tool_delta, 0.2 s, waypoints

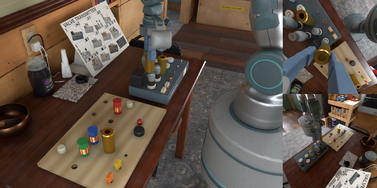R 39 476 896, -1 100 -1, 22 -1 -98, 41. Camera 696, 0 59 80, 100 0 0

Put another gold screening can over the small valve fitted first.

R514486508501501494491
